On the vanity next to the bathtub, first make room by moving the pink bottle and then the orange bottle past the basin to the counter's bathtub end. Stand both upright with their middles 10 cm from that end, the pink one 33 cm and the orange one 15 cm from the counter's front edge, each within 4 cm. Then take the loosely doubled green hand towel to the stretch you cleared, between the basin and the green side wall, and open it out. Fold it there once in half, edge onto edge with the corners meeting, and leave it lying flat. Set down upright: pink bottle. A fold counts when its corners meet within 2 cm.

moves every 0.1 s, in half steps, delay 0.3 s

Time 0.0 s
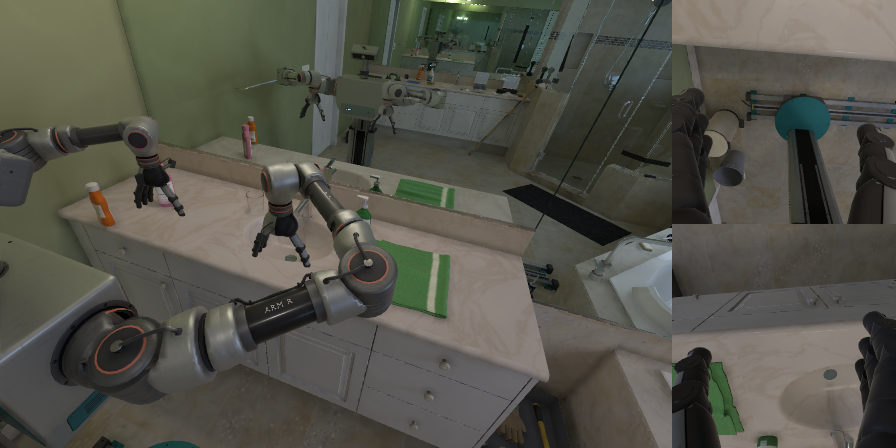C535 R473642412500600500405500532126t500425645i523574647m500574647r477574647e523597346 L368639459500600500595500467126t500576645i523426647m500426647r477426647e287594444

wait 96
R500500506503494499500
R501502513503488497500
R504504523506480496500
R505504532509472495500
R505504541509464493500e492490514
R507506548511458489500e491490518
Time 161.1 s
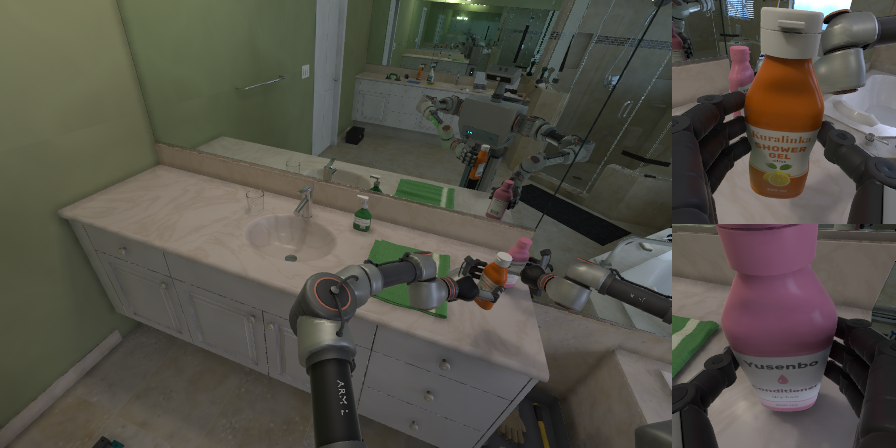C535 R671670452492537592600500508069t500455645i523540646m500542646r477542647e721621333 L621647406592511538538500408057t500536644i523461646m500462646r477465646e504609340

hold
hold
hold
hold
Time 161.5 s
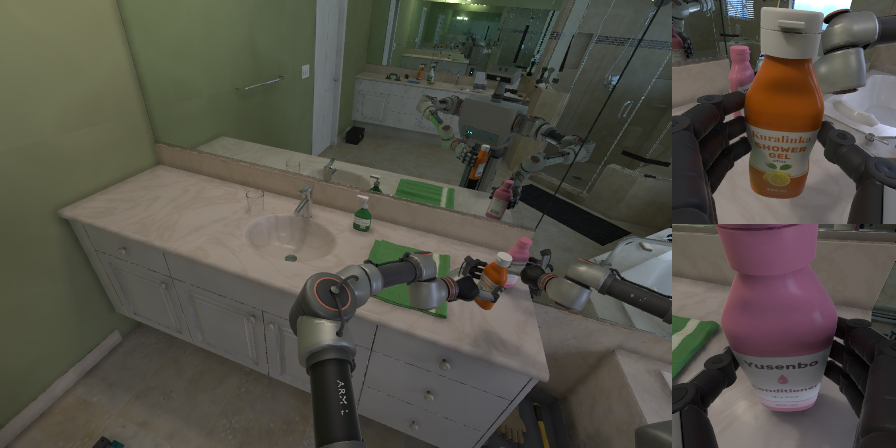C535 R670670452492537592600500508069t500455645i523540646m500542646r477542647e722621333 L621647406592511538538500408057t500536644i523461646m500462646r477465646e504609340

hold
R498502499
R498506499
R498506499
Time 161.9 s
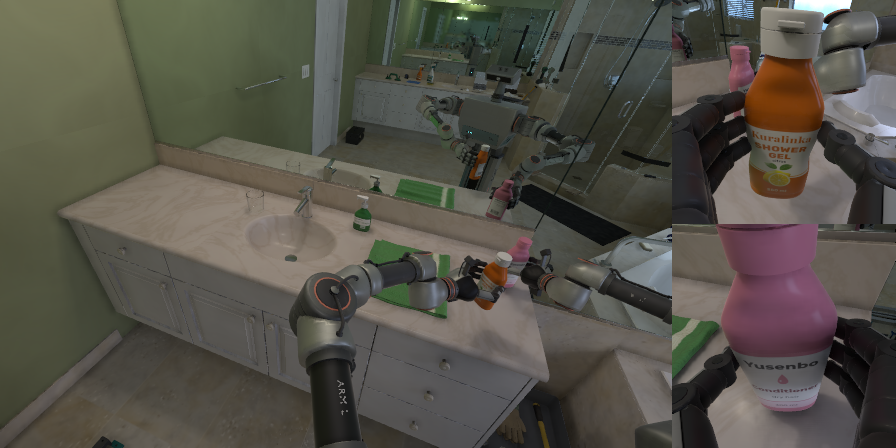C535 R670670452492537592600500508069t500455645i523540646m500542646r477542647e722621333 L621647406592511538538500408057t500536644i523461646m500462646r477465646e504609340

R498506499
R500506500
R501506498
R499506497
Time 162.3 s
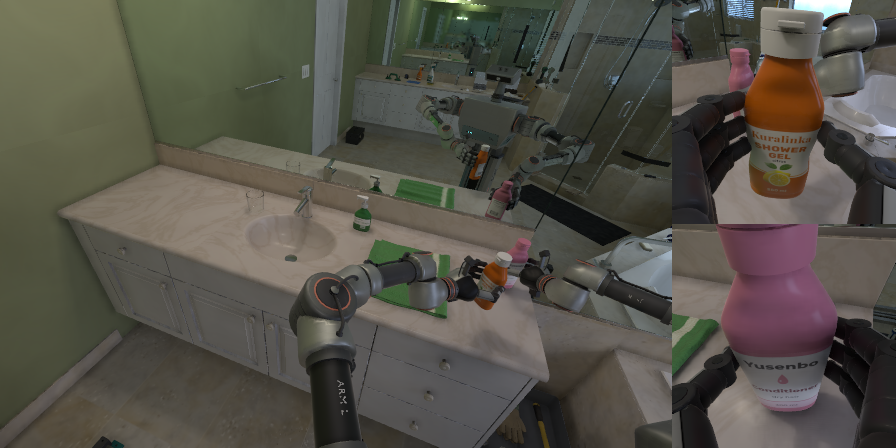C535 R670672452492537592600500508069t500455645i523540646m500542646r477542647e721622333 L621647406592511538538500408057t500536644i523461646m500462646r477465646e504609340

R499506497
R501506498
R501506498
R501508498
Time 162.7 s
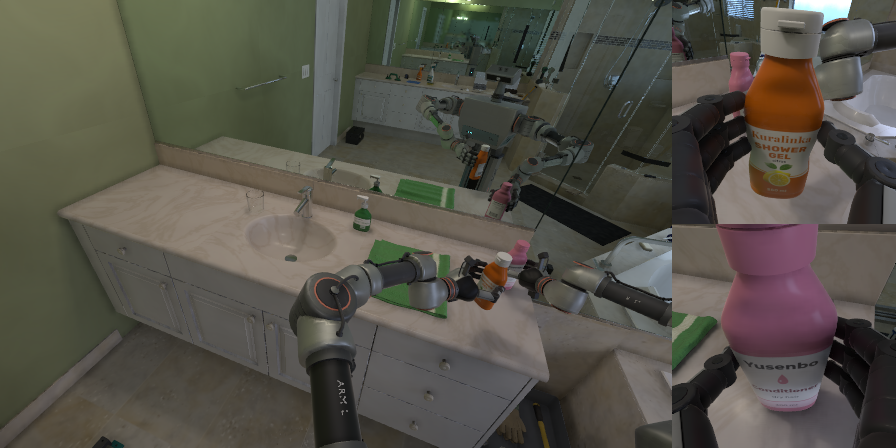C535 R670674452492537592600500508069t500455645i523540646m500542646r477542647e721623334 L621647406592511538538500408057t500536644i523461646m500462646r477465646e504609340

R500512500
R500500500
hold
R501500503
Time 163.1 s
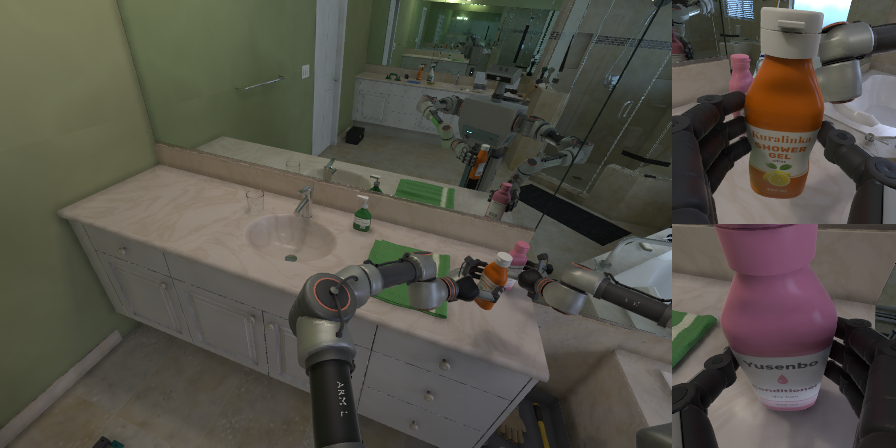C535 R670674451492537593600500508069t500455645i523540646m500542646r477542647e721624334 L621647405592511538538500408057t500536644i523461646m500462646r477465646e504609340

hold
hold
hold
hold
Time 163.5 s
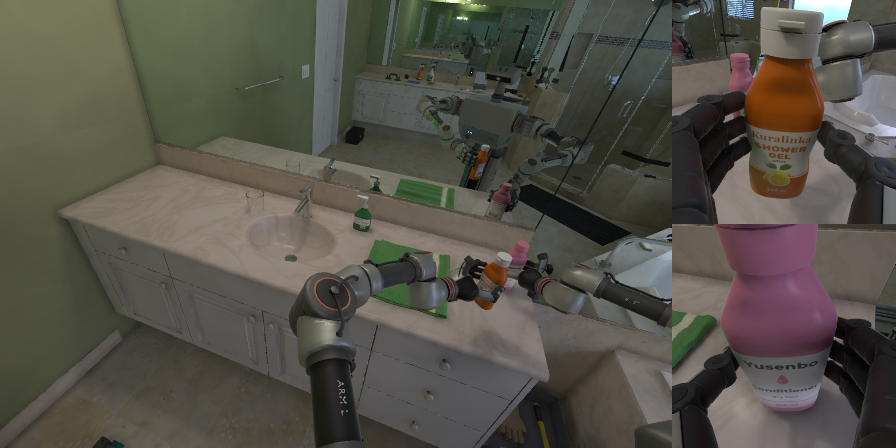C535 R670674452492537592600500508069t500455645i523540646m500542646r477542647e721623334 L621647406592511538538500408057t500536644i523461646m500462646r477465646e504609340

hold
hold
hold
hold
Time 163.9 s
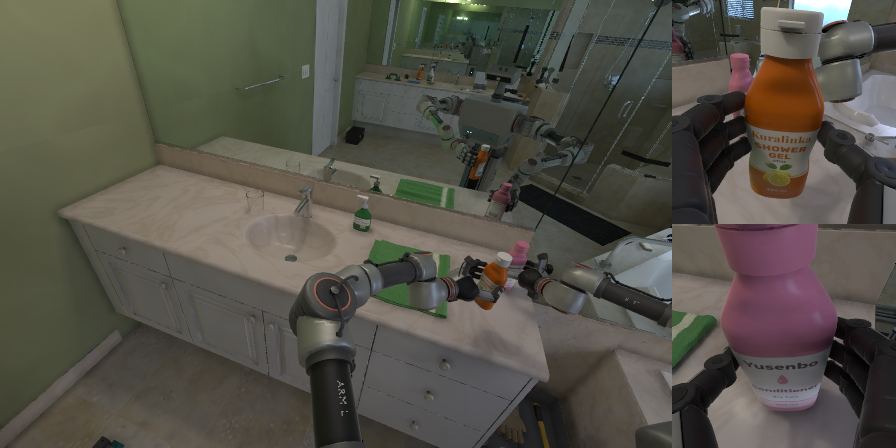C535 R670674452492537592600500508069t500455645i523540646m500542646r477542647e721623334 L621647406592511538538500408057t500536644i523461646m500462646r477465646e504609340

hold
hold
hold
hold
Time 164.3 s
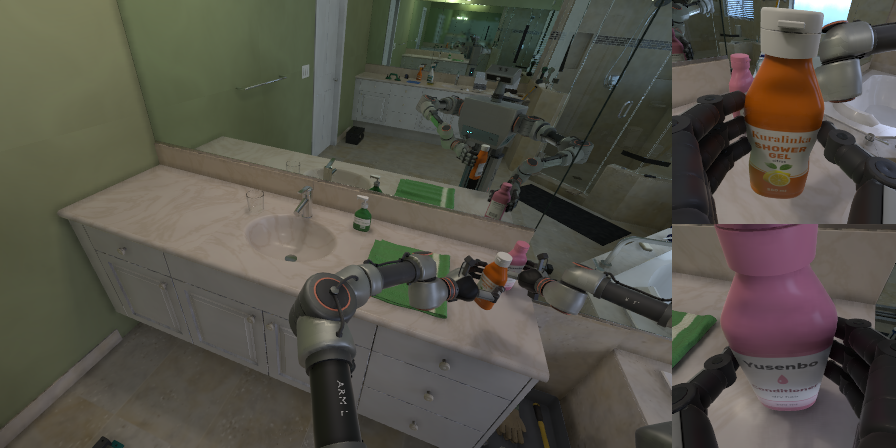C535 R670674452492537592600500508069t500455645i523540646m500542646r477542647e721623334 L621647406592511538538500408057t500536644i523461646m500462646r477465646e504609340

hold
hold
hold
hold
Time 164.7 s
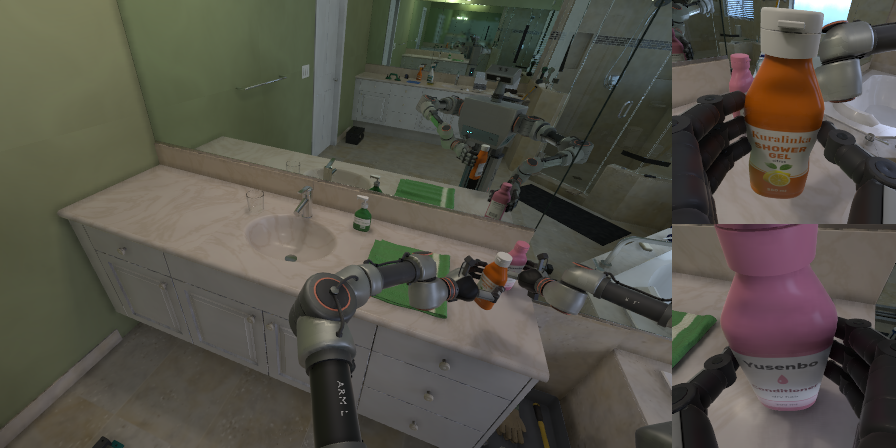C535 R670674452492537592600500508069t500455645i523540646m500542646r477542647e721623334 L621647406592511538538500408057t500536644i523461646m500462646r477465646e504609340

hold
Ri500488500m500487500r500488498
hold
hold
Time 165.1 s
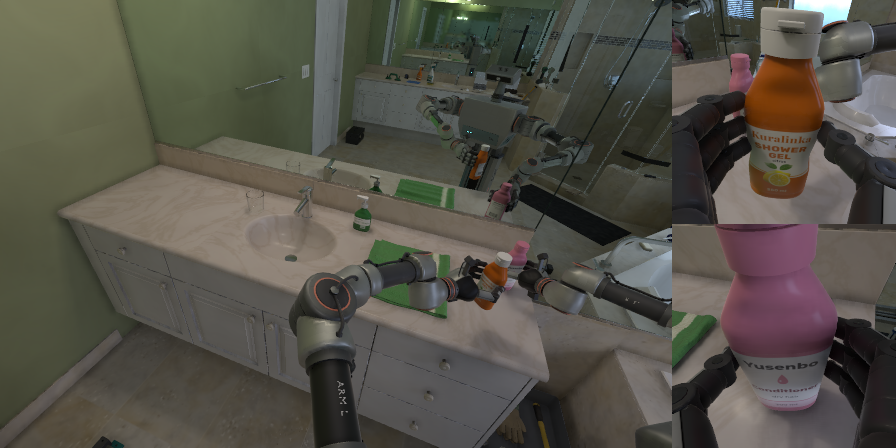C535 R670674452492537592600500508069t500455645i523540646m500542646r477542647e721623334 L621647406592511538538500408057t500536644i523461646m500462646r477465646e504609340

hold
hold
hold
hold
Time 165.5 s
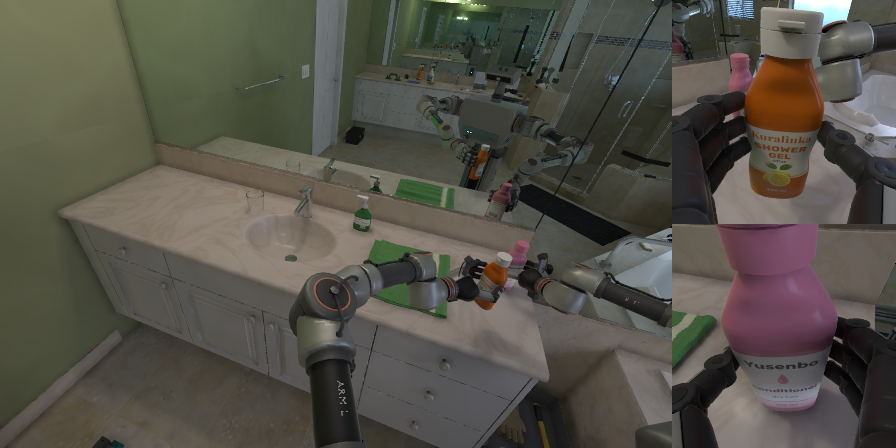C535 R670674452492537593600500508069t500455645i523540647m500542647r477541646e721624334 L621647406592511538538500408057t500536644i523461646m500462646r477465646e504609340

hold
hold
hold
hold
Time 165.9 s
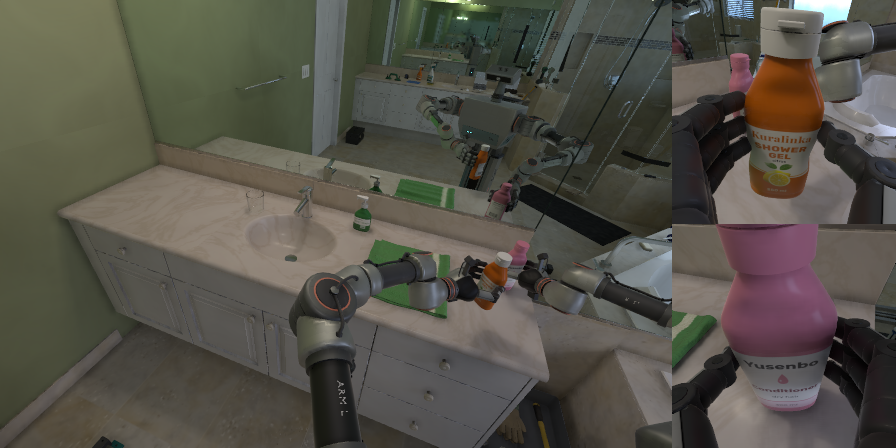C535 R670674452492537593600500508069t500455645i523540647m500542647r477541646e721624334 L621647406592511538538500408057t500536644i523461646m500462646r477465646e504609340

hold
hold
hold
hold
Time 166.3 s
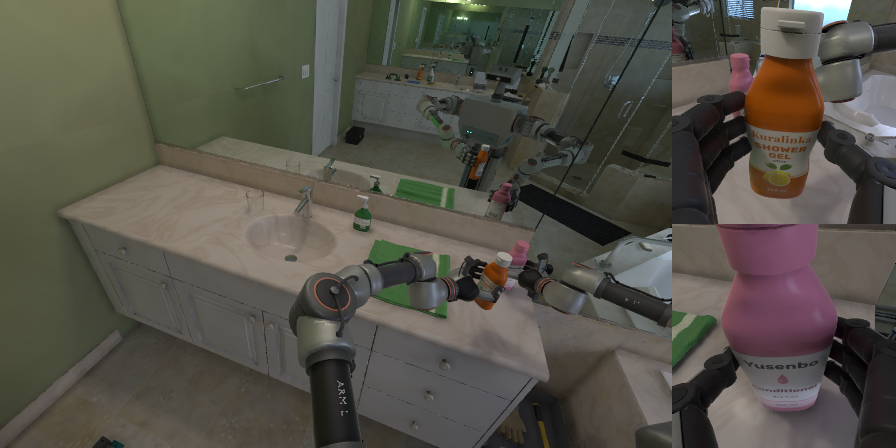C535 R670674452492537593600500508069t500455645i523540647m500542647r477541646e721624334 L621647406592511538538500408057t500536644i523461646m500462646r477465646e504609340

hold
hold
hold
hold
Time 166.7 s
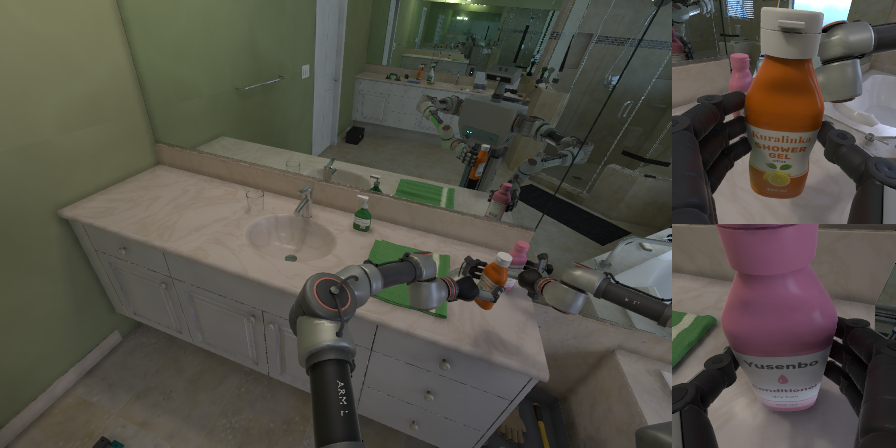C535 R670674452492537593600500508069t500455645i523540647m500542647r477541646e721624334 L621647406592511538538500408057t500536644i523461646m500462646r477465646e504609340

hold
hold
hold
hold
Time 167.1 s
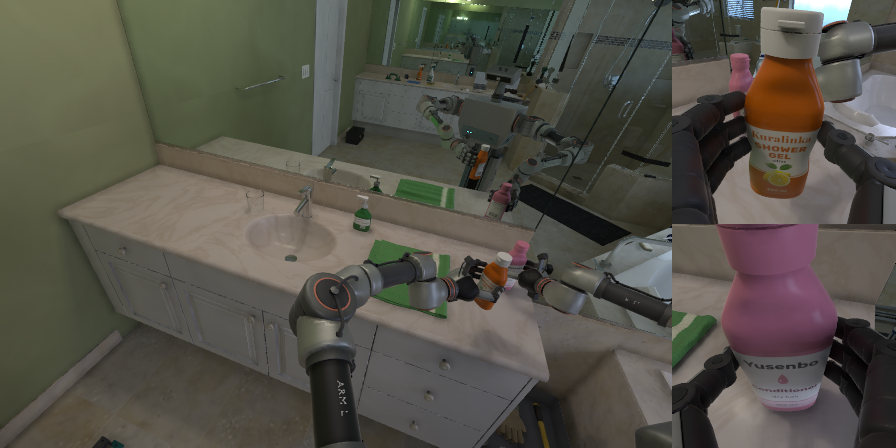C535 R670674452492537593600500508069t500455645i523540647m500542647r477541646e721624334 L621647406592511538538500408057t500536644i523461646m500462646r477465646e504609340

hold
hold
hold
hold
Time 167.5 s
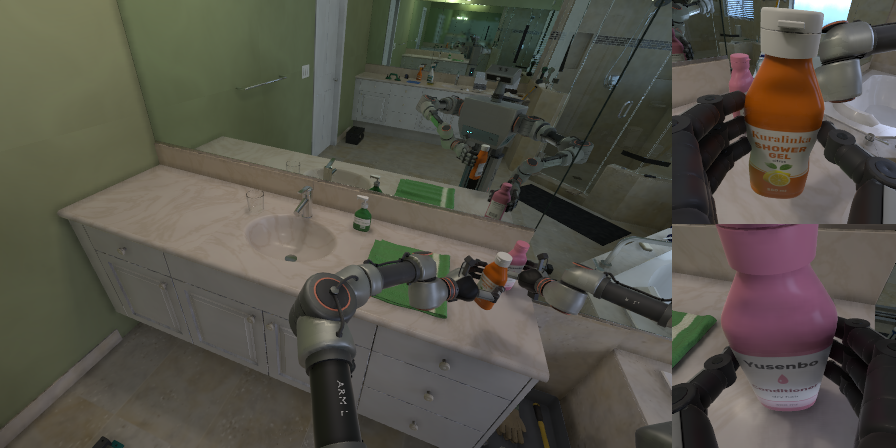C535 R670674452492537593600500508069t500455645i523540647m500542647r477541646e721624334 L621647406592511538538500408057t500536644i523461646m500462646r477465646e504609340

hold
hold
hold
hold
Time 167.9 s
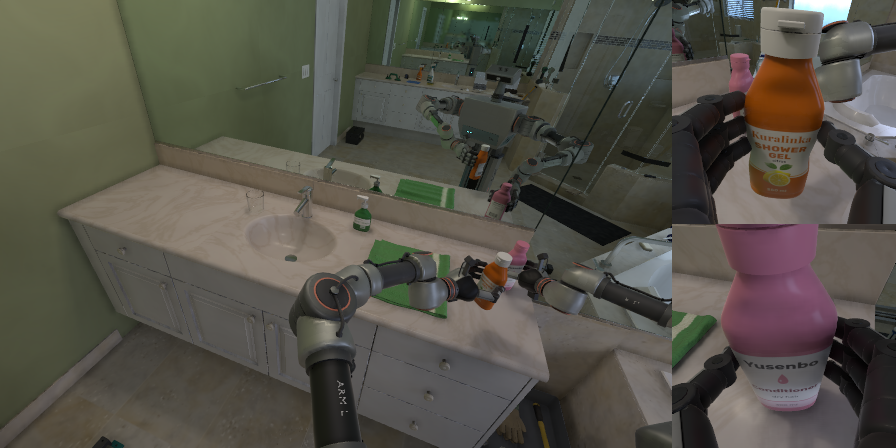C535 R670674452492537593600500508069t500455645i523540647m500542647r477541646e721624334 L621647406592511538538500408057t500536644i523461646m500462646r477465646e504609340

hold
hold
hold
hold
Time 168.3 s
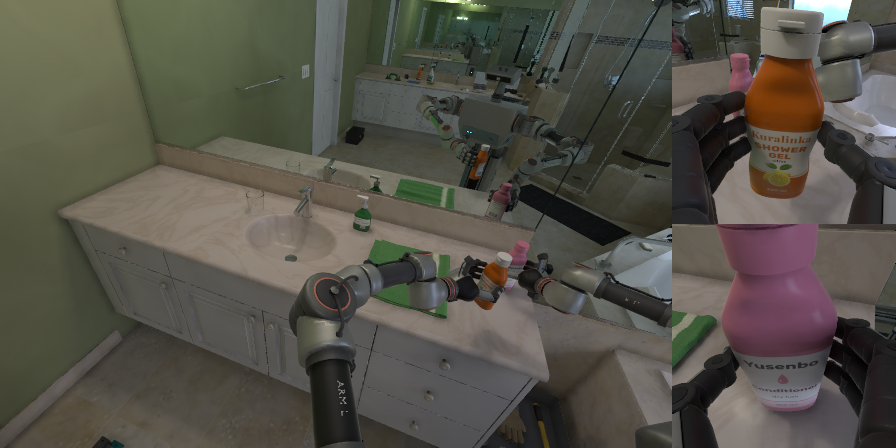C535 R670674452492537593600500508069t500455645i523540647m500542647r477541646e721624334 L621647406592511538538500408057t500536644i523461646m500462646r477465646e504609340

hold
hold
hold
hold
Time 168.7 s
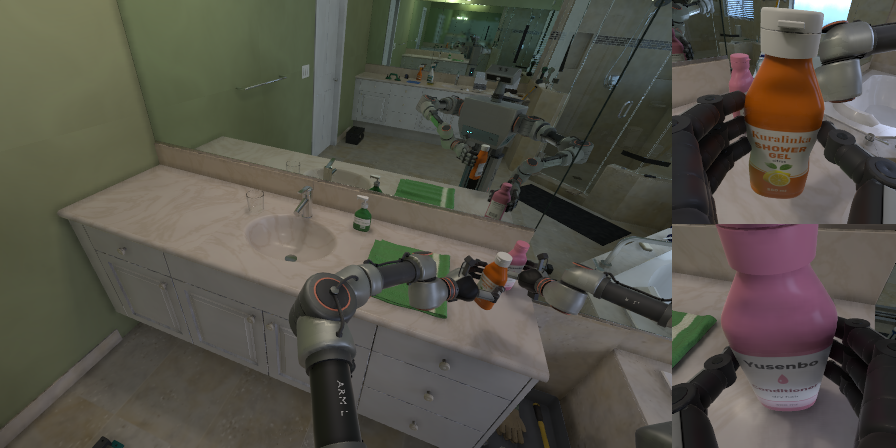C535 R670674452492537593600500508069t500455645i523540647m500542647r477541646e721624334 L621647406592511538538500408057t500536644i523461646m500462646r477465646e504609340

hold
hold
hold
hold
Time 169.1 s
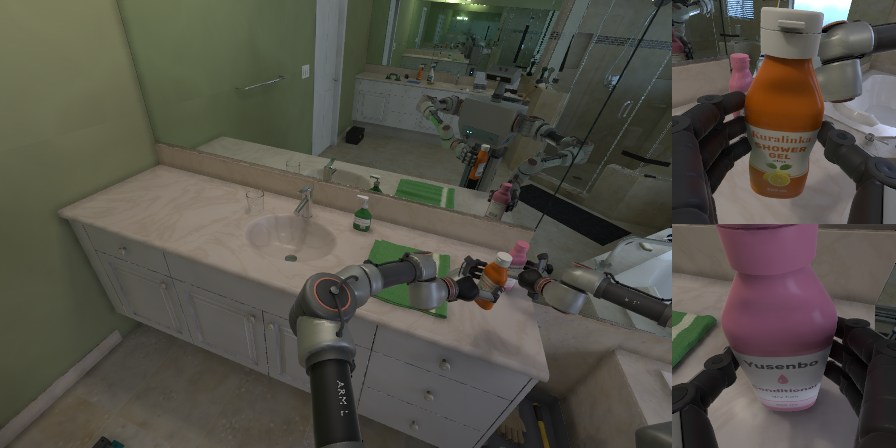C535 R670674452492537593600500508069t500455645i523540647m500542647r477541646e721624334 L621647406592511538538500408057t500536644i523461646m500462646r477465646e504609340

hold
hold
hold
hold
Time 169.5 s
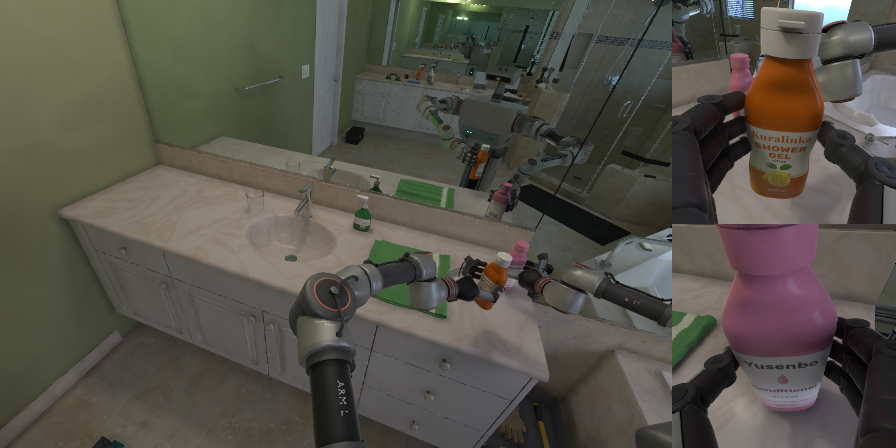C535 R670674452492537593600500508069t500455645i523540647m500542647r477541646e721624334 L621647406592511538538500408057t500536644i523461646m500462646r477465646e504609340

Ri500487498m500486499
hold
hold
hold
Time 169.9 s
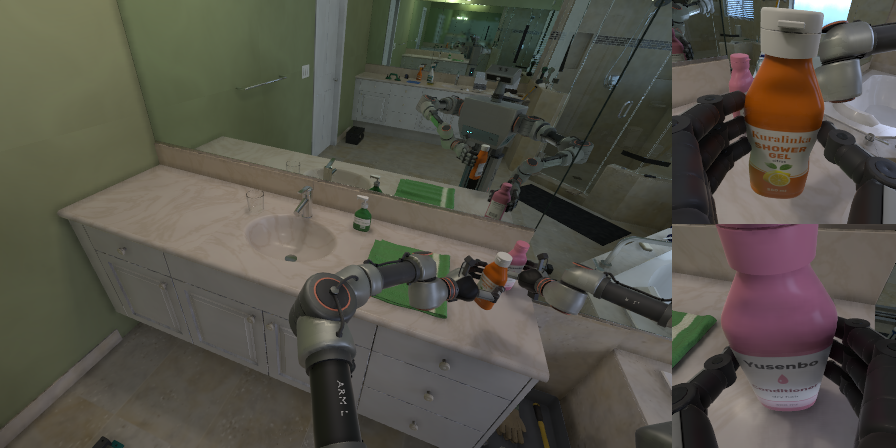C535 R670674452492537593600500508069t500455645i523540647m500542647r477541646e721624334 L621647406592511538538500408057t500536644i523461646m500462646r477465646e504609340

hold
hold
hold
hold
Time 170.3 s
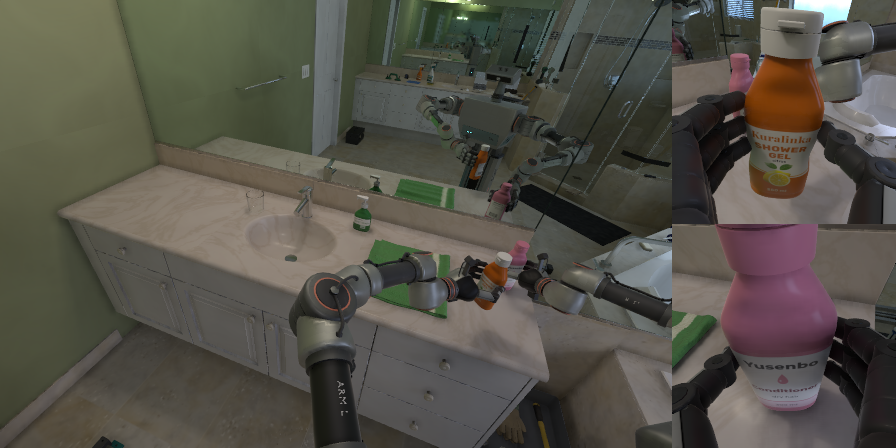C535 R670674452492537593600500508069t500455645i523540647m500542647r477541646e721624334 L621647406592511538538500408057t500536644i523461646m500462646r477465646e504609340

hold
hold
hold
hold
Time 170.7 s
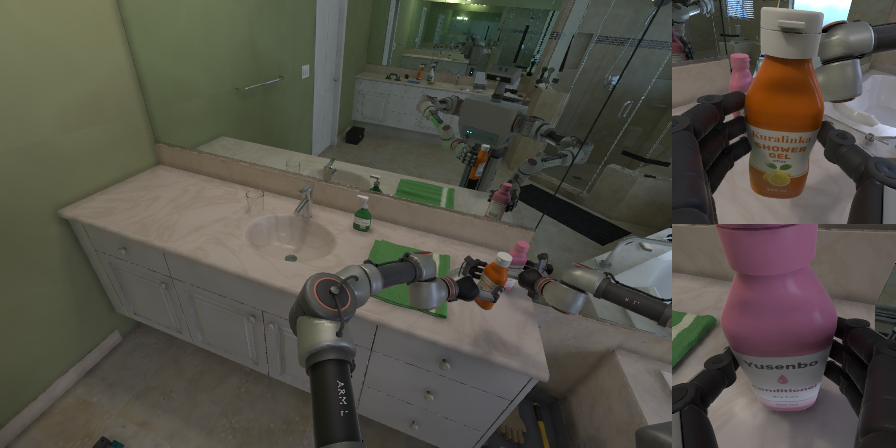C535 R670674452492537593600500508069t500455645i523540647m500542647r477541646e721624334 L621647406592511538538500408057t500536644i523461646m500462646r477465646e504609340

hold
hold
hold
hold
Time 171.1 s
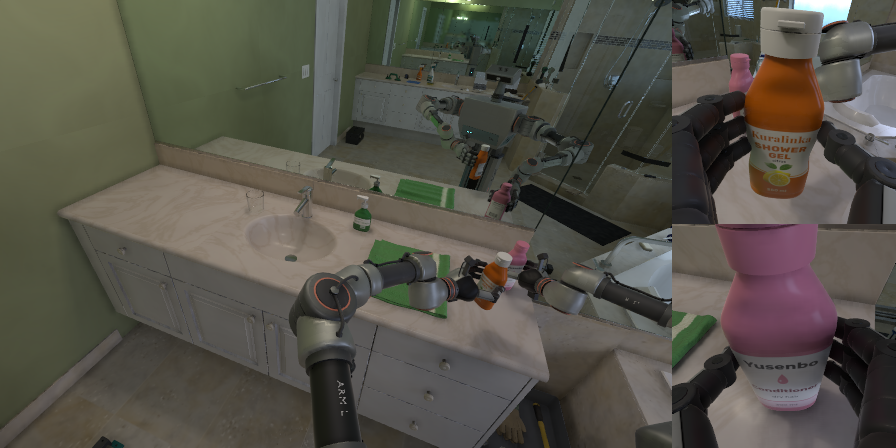C535 R670674452492537593600500508069t500455645i523540647m500542647r477541646e721624334 L621647406592511538538500408057t500536644i523461646m500462646r477465646e504609340

hold
hold
hold
hold
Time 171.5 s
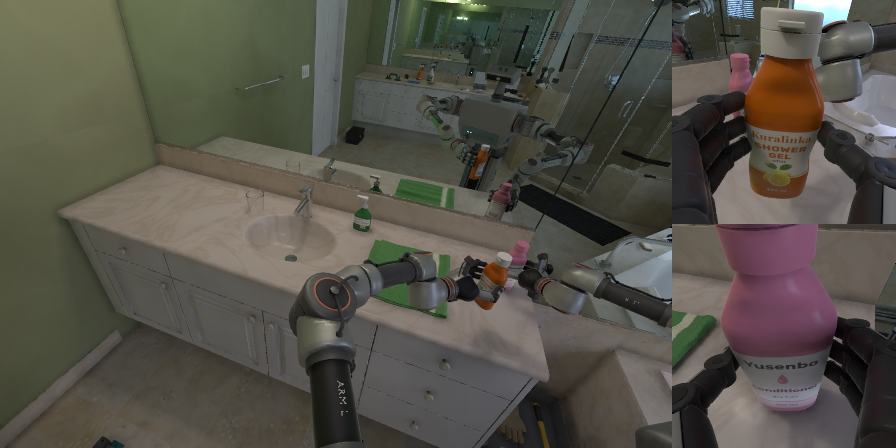C535 R670674452492537593600500508069t500455645i523540647m500542647r477541646e721624334 L621647406592511538538500408057t500536644i523461646m500462646r477465646e504609340

hold
hold
hold
hold
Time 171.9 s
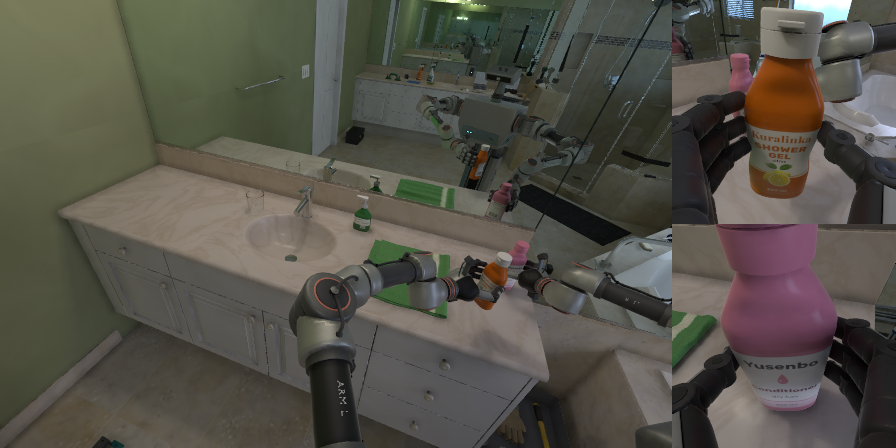C535 R670674452492537593600500508069t500455645i523540647m500542647r477541646e721624334 L621647406592511538538500408057t500536644i523461646m500462646r477465646e504609340

hold
hold
hold
hold
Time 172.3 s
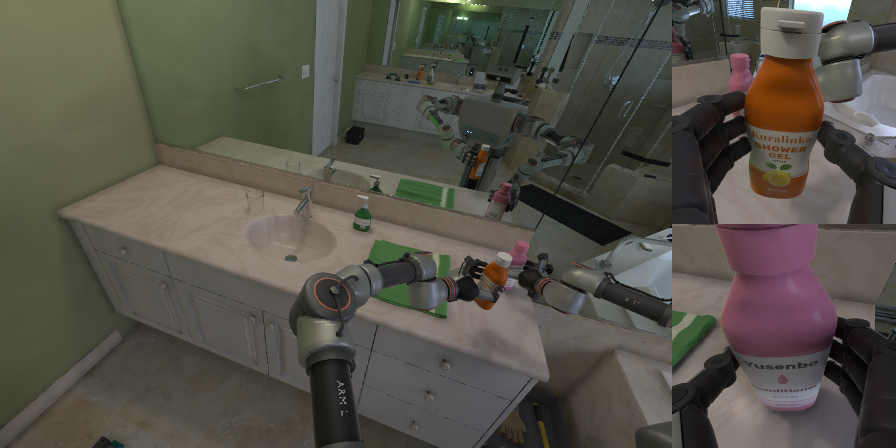C535 R670674452492537593600500508069t500455645i523540647m500542647r477541646e721624334 L621647406592511538538500408057t500536644i523461646m500462646r477465646e504609340

hold
hold
hold
hold
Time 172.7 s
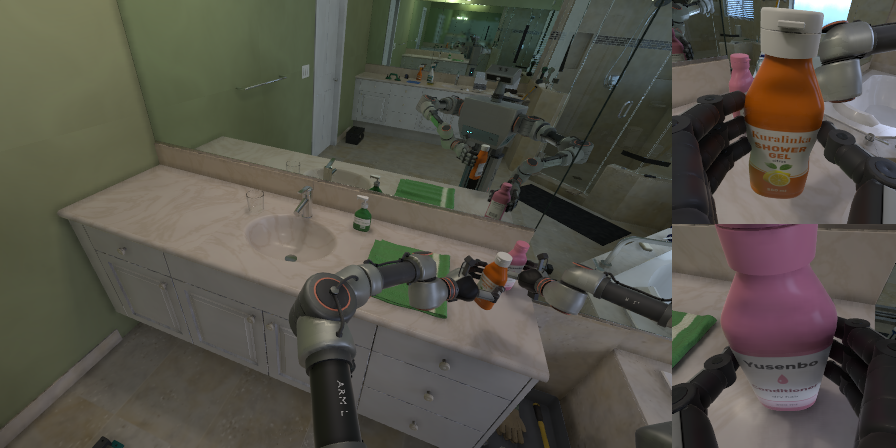C535 R670674452492537593600500508069t500455645i523540647m500542647r477541646e721624334 L621647406592511538538500408057t500536644i523461646m500462646r477465646e504609340

hold
hold
hold
hold
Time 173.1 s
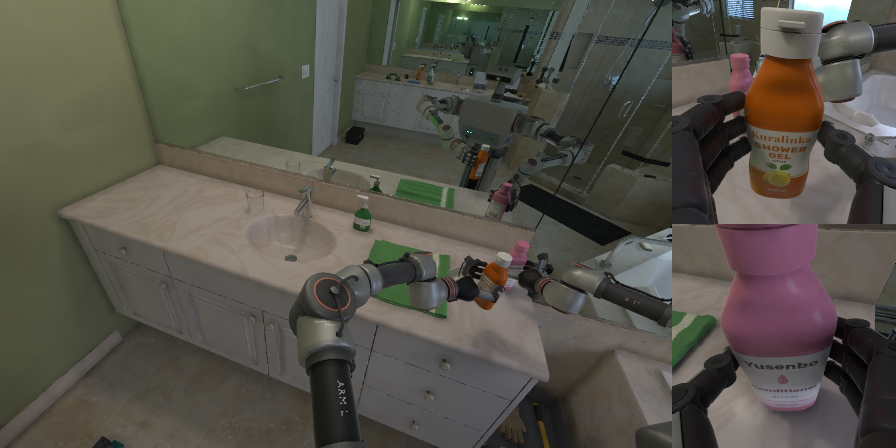C535 R670674452492537593600500508069t500455645i523540647m500542647r477541646e721624334 L621647406592511538538500408057t500536644i523461646m500462646r477465646e504609340

hold
hold
hold
hold
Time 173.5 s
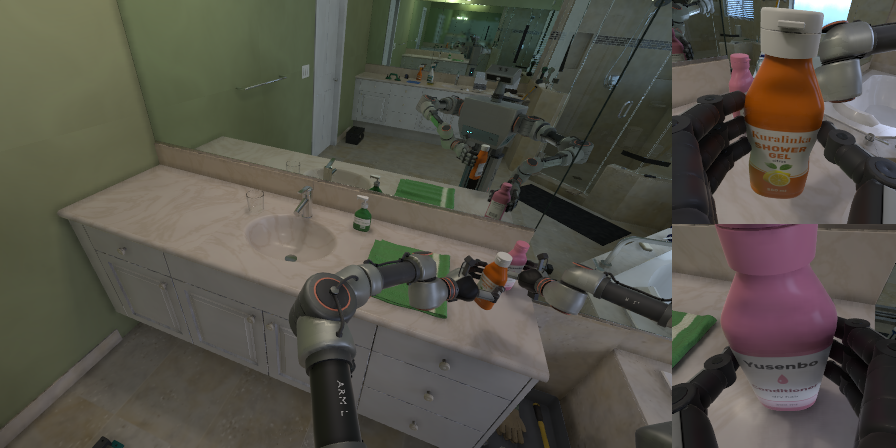C535 R670674452492537593600500508069t500455645i523540647m500542647r477541646e721624334 L621647406592511538538500408057t500536644i523461646m500462646r477465646e504609340

hold
hold
hold
hold
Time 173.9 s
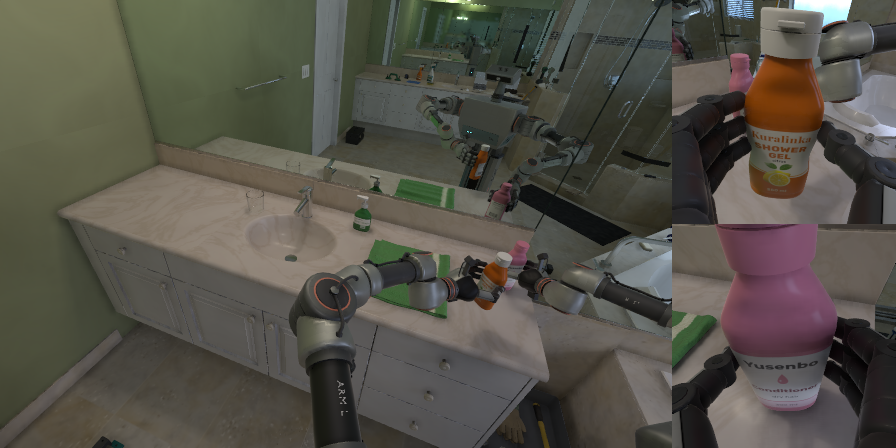C535 R670674452492537593600500508069t500455645i523540647m500542647r477541646e721624334 L621647406592511538538500408057t500536644i523461646m500462646r477465646e504609340

hold
hold
hold
hold
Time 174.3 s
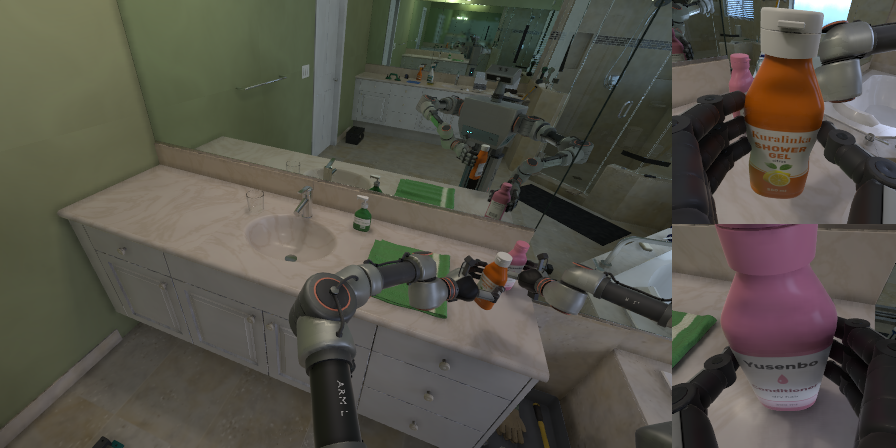C535 R670674452492537593600500508069t500455645i523540647m500542647r477541646e721624334 L621647406592511538538500408057t500536644i523461646m500462646r477465646e504609340

hold
hold
hold
hold
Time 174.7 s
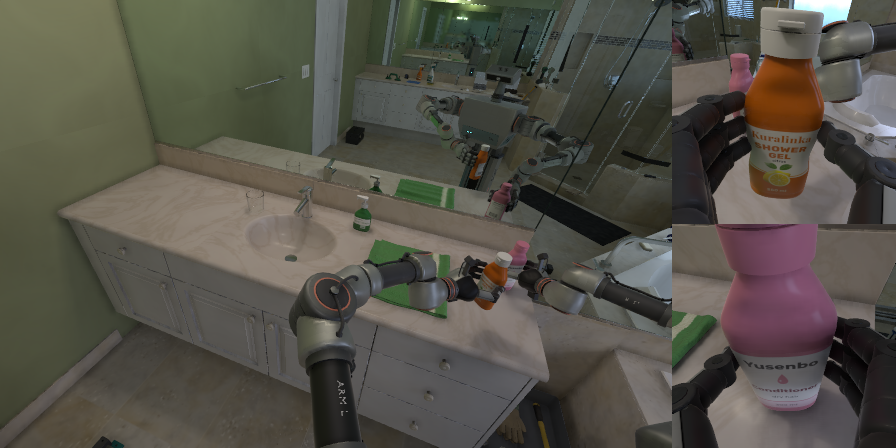C535 R670674452492537593600500508069t500455645i523540647m500542647r477541646e721624334 L621647406592511538538500408057t500536644i523461646m500462646r477465646e504609340

hold
hold
hold
hold
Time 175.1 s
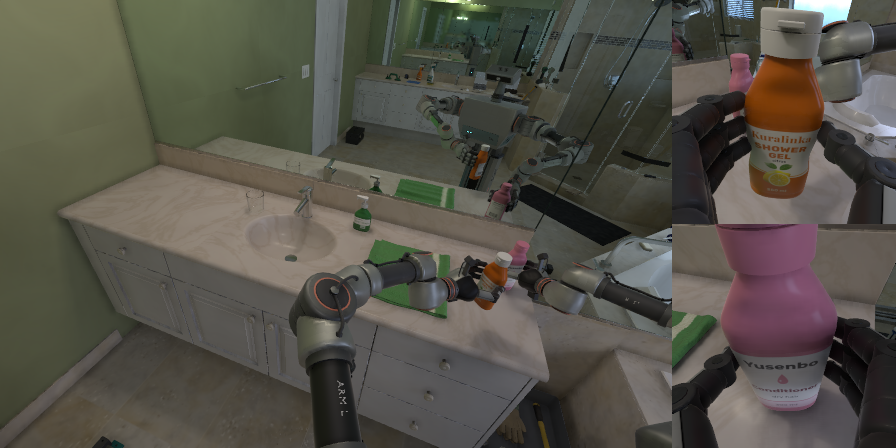C535 R670674452492537593600500508069t500455645i523540647m500542647r477541646e721624334 L621647406592511538538500408057t500536644i523461646m500462646r477465646e504609340

hold
hold
hold
hold
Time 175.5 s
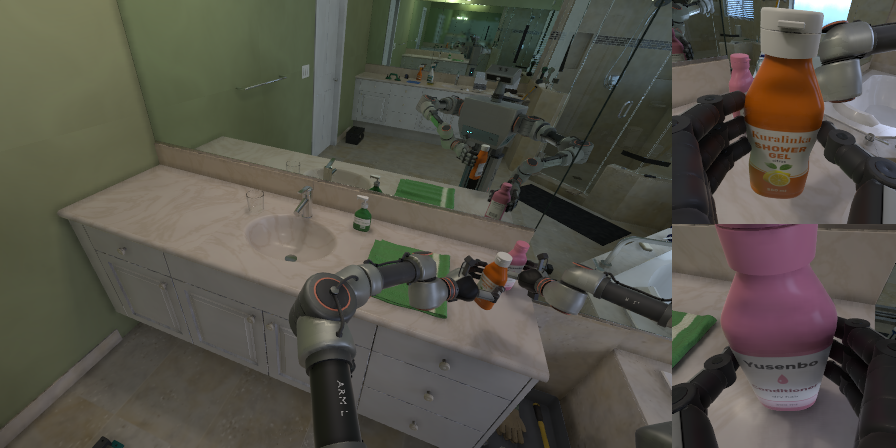C535 R670674452492537593600500508069t500455645i523540647m500542647r477541646e721624334 L621647406592511538538500408057t500536644i523461646m500462646r477465646e504609340

hold
hold
R500498500
hold
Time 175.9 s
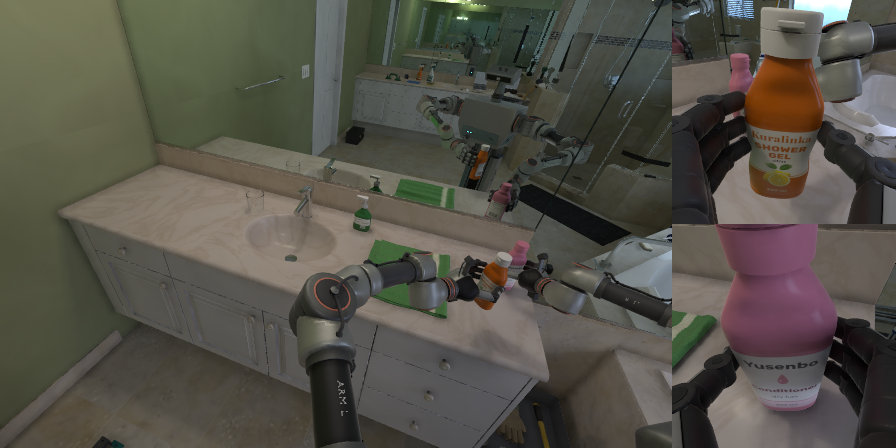C535 R670674452492537593600500508069t500455645i523540647m500542647r477541646e721624334 L621647406592511538538500408057t500536644i523461646m500462646r477465646e504609340

hold
hold
hold
hold
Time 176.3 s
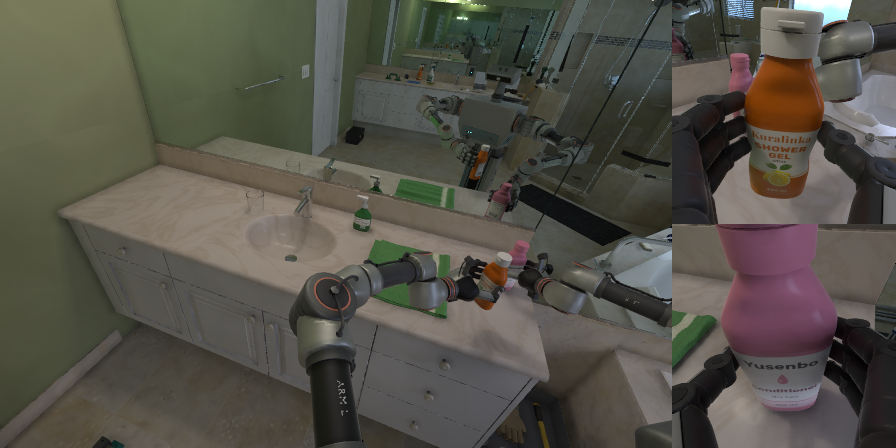C535 R670674452492537592600500508069t500455645i523540647m500542647r477541646e721623334 L621647406592511538538500408057t500536644i523461646m500462646r477465646e504609340

hold
hold
Rt500519498i500490499m500489499r500491500
Rt500507500i500496500m500496500r500496500
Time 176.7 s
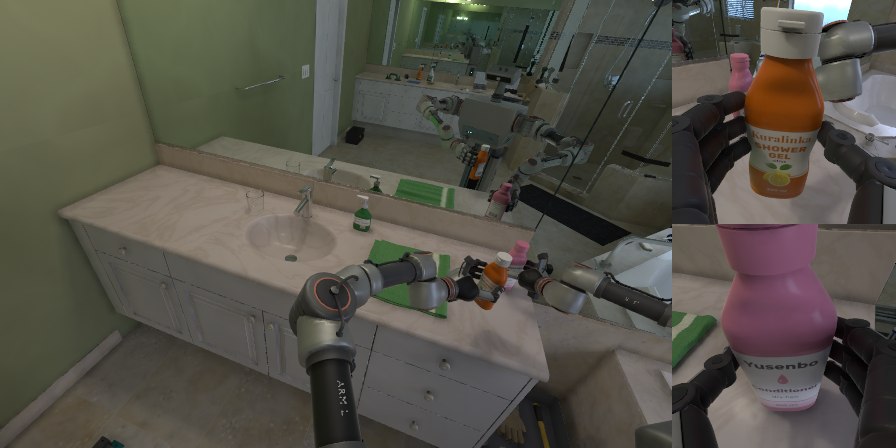C535 R670674452492537592600500508069t500455645i523540647m500542647r477541646e721623334 L621647406592511538538500408057t500536644i523461646m500462646r477465646e504609340

Rt500499500i500501500m500501500r500501500
Rt500499500i500501500m500501500r500501500
Rt500499500i500502500m500502500r500502500
Rt500498500i500502500m500502500r500502500
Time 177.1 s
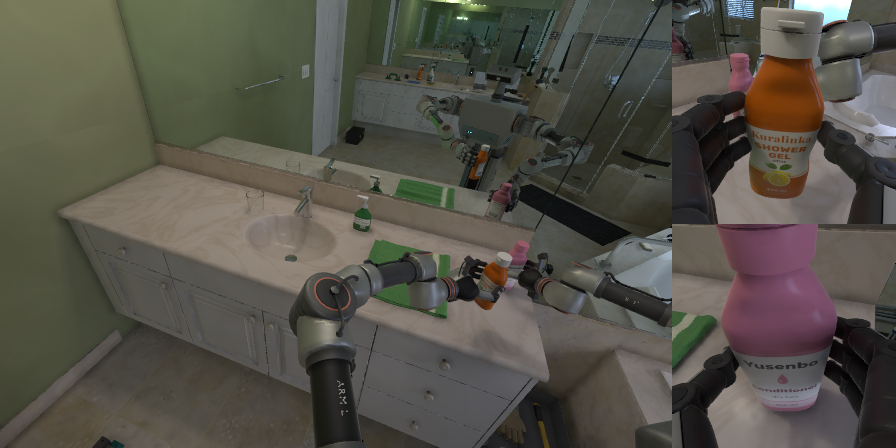C535 R670674452492537592600500508071t500454645i523540647m500543647r477542647e721623334 L621647406592511538538500408057t500536644i523461646m500462646r477465646e504609340

Rt500495500i500506500m500505500r500506500
Rt500489500i500513500m500510500r500511500
Rt500484500i500517500m500515500r500515500
Rt500487500i500515499m500514500r500513500
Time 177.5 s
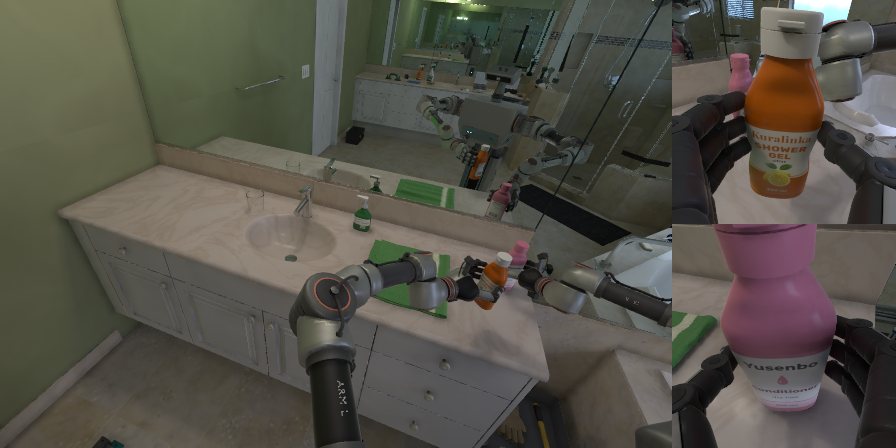C535 R670674452492537592600500508076t500451645i523543647m500545647r477545647e721623334 L621647406592511538538500408057t500536644i523461646m500462646r477465646e504609340

Rm500509499
hold
Rt500499500r500502500
hold
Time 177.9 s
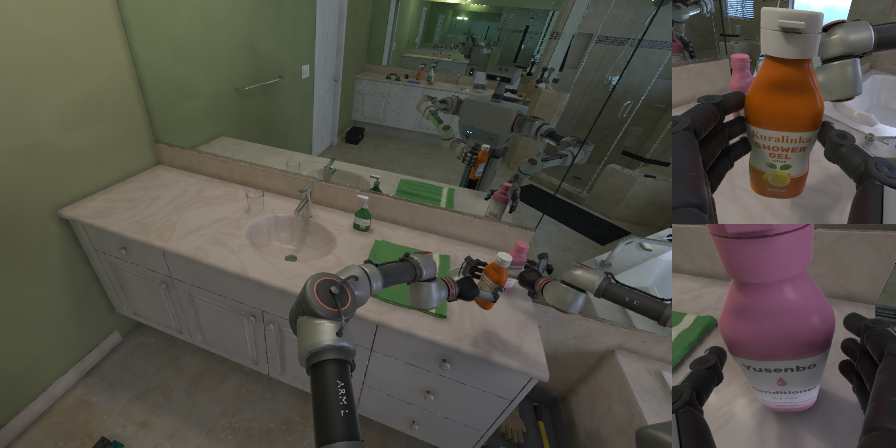C535 R670674452492537592600500508104t500438645i523559647m500560647r477559647e721623334 L621647406592511538538500408057t500536644i523461646m500462646r477465646e504609340

hold
hold
hold
hold
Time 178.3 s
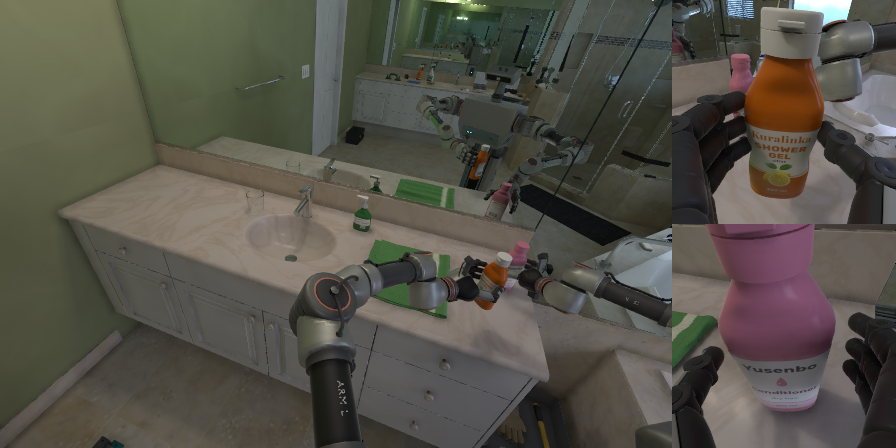C535 R670674452492537592600500508108t500436645i523562647m500562646r477562647e721623334 L621647406592511538538500408057t500536644i523461646m500462646r477465646e504609340

hold
hold
hold
hold
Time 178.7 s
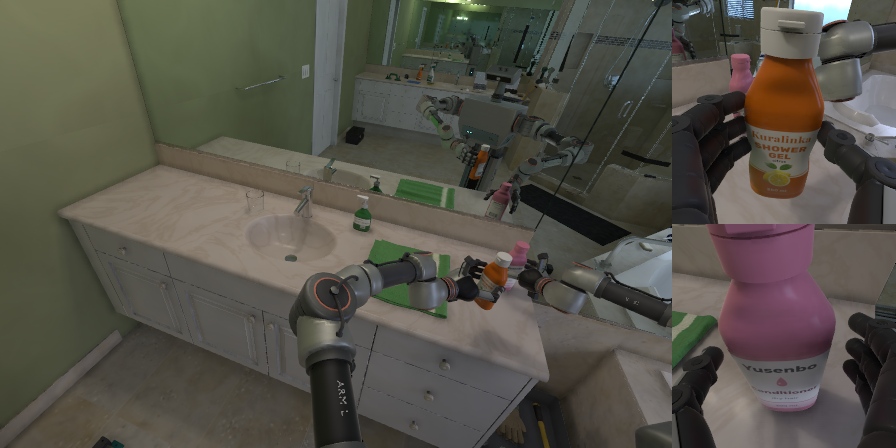C535 R670674452492537592600500508108t500436645i523562647m500562646r477562647e721623334 L621647406592511538538500408057t500536644i523461646m500462646r477465646e504609340

hold
hold
hold
hold
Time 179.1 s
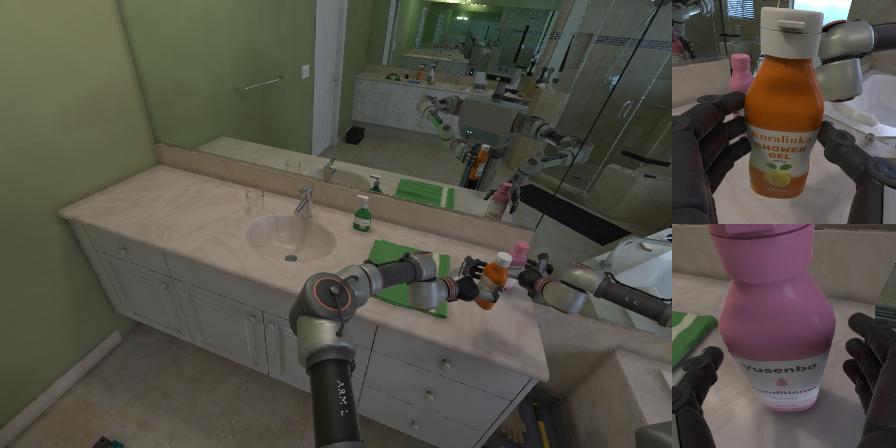C535 R670674452492537592600500508108t500436645i523562647m500562646r477562647e721623334 L621647406592511538538500408057t500536644i523461646m500462646r477465646e504609340

hold
hold
hold
hold
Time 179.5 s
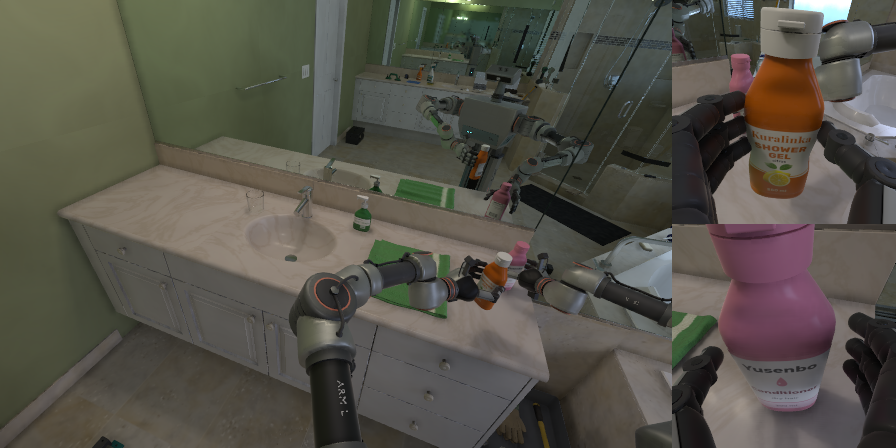C535 R670674452492537592600500508108t500436645i523562647m500562646r477562647e721623334 L621647406592511538538500408057t500536644i523461646m500462646r477465646e504609340

hold
hold
hold
hold
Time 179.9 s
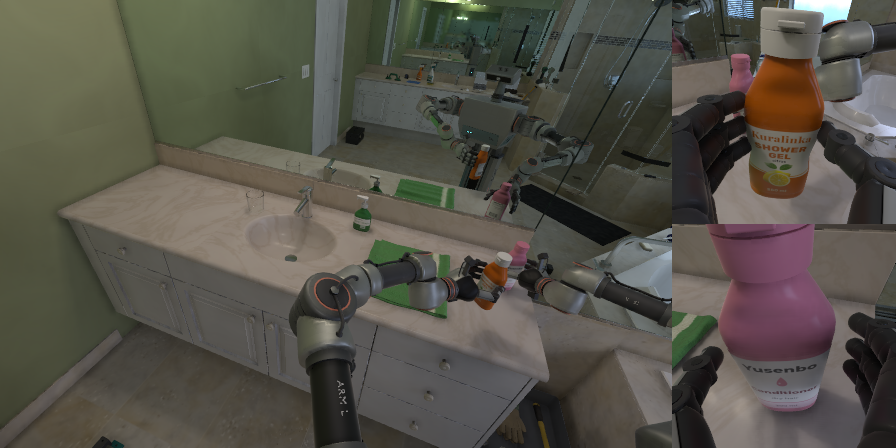C535 R670674452492537592600500508108t500436645i523562647m500562646r477562647e721623334 L621647406592511538538500408057t500536644i523461646m500462646r477465646e504609340

hold
hold
hold
R500496483 L504504501500498500500
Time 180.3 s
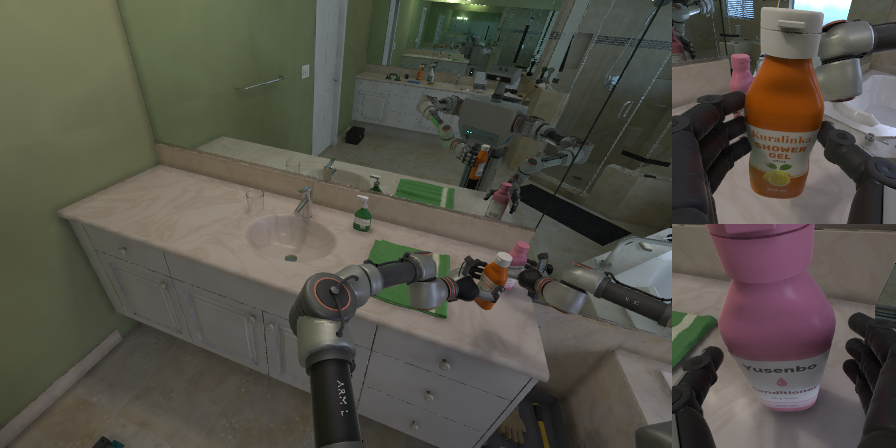C535 R670674452492537592600500508108t500436645i523562647m500562646r477562647e721623334 L621647406592511538538500408057t500536644i523461646m500462646r477465646e504609340

R503490465 L507510503500494500500
R506478442 L512516503500490500500
R509466422 L517522505500488500500
R516458412496500500500 L526526504500490500500
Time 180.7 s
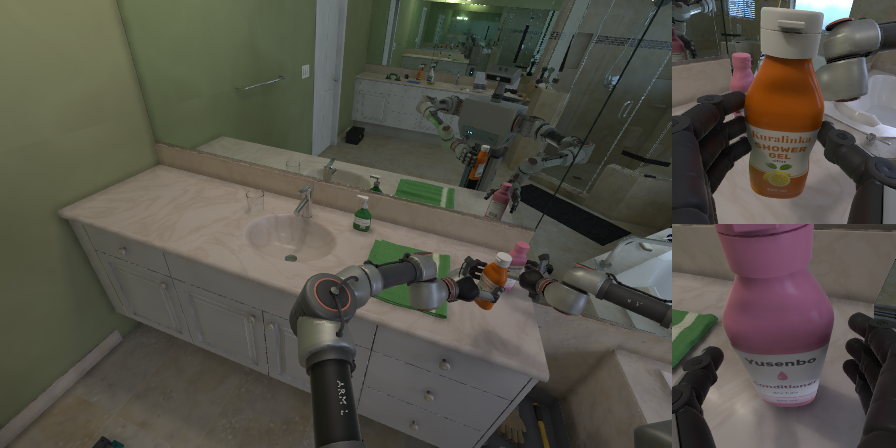C535 R670673448492537592600500508108t500436645i523562647m500562646r477562647e723623331 L622649406591511540540500408057t500536644i523461646m500462646r477465646e504611340

R525454409489502500500 L531526504500492500500
R536450415485504500500 L537526504500494500500
R540448419480506501500 L542524502
R544446421478508500500 L543524500
